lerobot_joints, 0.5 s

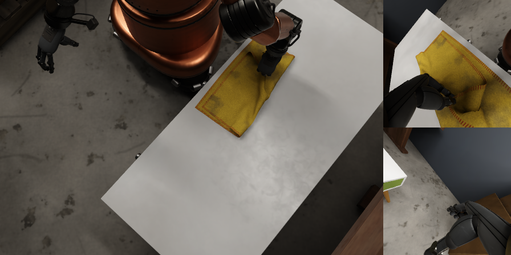R joints -52 70 -28 104 59 -14 -22, 488 82 715, 0 0 -100, 100 0 0, 81, tips 13 -10 103, 18 89 104, 3 90 105, -11 90 102. L joints 57 81 -45 103 -54 -58 10, 50 477 475, -31 -7 -95, -92 -22 32, 0, tips 12 -35 105, 15 -43 105, 5 -36 59, -8 -34 53. Torso joints 15. Camera 595 685 1678, -18 -20 -96, -66 75 -3
{"right_j1.pos": -51.9, "right_j2.pos": 69.8, "right_j3.pos": -28.2, "right_j4.pos": 103.9, "right_j5.pos": 59.4, "right_j6.pos": -14.0, "right_j7.pos": -21.9, "right_grip.pos": 100, "right_thumb_x.pos": 12.5, "right_thumb_y.pos": -10.3, "right_thumb_z.pos": 103.3, "right_index_x.pos": 17.8, "right_index_y.pos": 89.0, "right_index_z.pos": 104.3, "right_middle_x.pos": 3.3, "right_middle_y.pos": 89.6, "right_middle_z.pos": 105.3, "right_ring_x.pos": -10.6, "right_ring_y.pos": 89.9, "right_ring_z.pos": 102.2, "left_j1.pos": 57.3, "left_j2.pos": 81.4, "left_j3.pos": -44.5, "left_j4.pos": 103.3, "left_j5.pos": -54.0, "left_j6.pos": -58.1, "left_j7.pos": 10.0, "left_grip.pos": 0, "left_thumb_x.pos": 11.5, "left_thumb_y.pos": -34.9, "left_thumb_z.pos": 105.0, "left_index_x.pos": 14.7, "left_index_y.pos": -42.6, "left_index_z.pos": 105.4, "left_middle_x.pos": 5.5, "left_middle_y.pos": -36.2, "left_middle_z.pos": 59.5, "left_ring_x.pos": -8.2, "left_ring_y.pos": -33.8, "left_ring_z.pos": 52.8, "t1.pos": 14.7}

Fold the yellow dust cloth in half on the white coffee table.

{"right_j1.pos": -51.8, "right_j2.pos": 69.8, "right_j3.pos": -28.1, "right_j4.pos": 103.8, "right_j5.pos": 59.4, "right_j6.pos": -14.0, "right_j7.pos": -21.8, "right_grip.pos": 100, "right_thumb_x.pos": 12.5, "right_thumb_y.pos": -10.3, "right_thumb_z.pos": 103.3, "right_index_x.pos": 17.8, "right_index_y.pos": 89.0, "right_index_z.pos": 104.3, "right_middle_x.pos": 3.3, "right_middle_y.pos": 89.6, "right_middle_z.pos": 105.3, "right_ring_x.pos": -10.6, "right_ring_y.pos": 89.9, "right_ring_z.pos": 102.2, "left_j1.pos": 64.8, "left_j2.pos": 76.4, "left_j3.pos": -43.0, "left_j4.pos": 98.2, "left_j5.pos": -61.0, "left_j6.pos": -70.8, "left_j7.pos": 9.7, "left_grip.pos": 0, "left_thumb_x.pos": 15.3, "left_thumb_y.pos": -58.6, "left_thumb_z.pos": 94.4, "left_index_x.pos": 18.2, "left_index_y.pos": -20.0, "left_index_z.pos": 93.8, "left_middle_x.pos": 5.5, "left_middle_y.pos": -36.3, "left_middle_z.pos": 53.9, "left_ring_x.pos": -8.2, "left_ring_y.pos": -33.8, "left_ring_z.pos": 48.9, "t1.pos": 14.6}
